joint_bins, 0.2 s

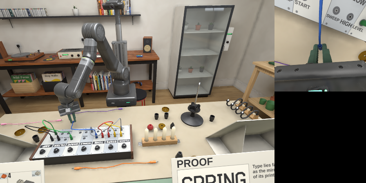R joints 25 44 87 -5 52 -49, 456 -285 79, -5 -4 -100, 45 -89 1, 10. Torso joints 455. Base. Camera 1167 92 668, -87 4 -49, 5 100 -2

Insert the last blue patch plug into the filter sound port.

138 120 120 175 116 108 0 128 128 128 128
